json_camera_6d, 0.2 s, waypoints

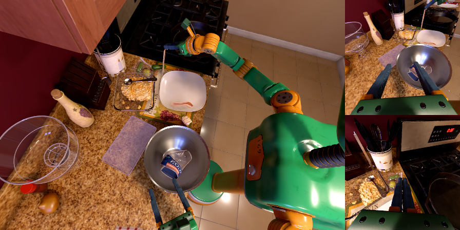R -23 -307 712, -68 -26 69, 63 -68 37, 1. L -26 219 477, -36 -47 81, 92 -33 22, 64. Camera 757, 8 -40 -91
{"right": {"position": [-0.023, -0.307, 0.712], "rotation": [-0.369, -0.688, -0.625, 0.635, -0.678, 0.371], "gripper": 0.001}, "left": {"position": [-0.026, 0.219, 0.477], "rotation": [-0.160, -0.822, -0.546, 0.918, -0.327, 0.223], "gripper": 0.064}}

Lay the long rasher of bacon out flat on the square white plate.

{"right": {"position": [0.011, -0.272, 0.725], "rotation": [-0.362, -0.684, -0.633, 0.636, -0.678, 0.369], "gripper": 0.000}, "left": {"position": [-0.026, 0.219, 0.476], "rotation": [-0.160, -0.822, -0.547, 0.918, -0.327, 0.224], "gripper": 0.064}}
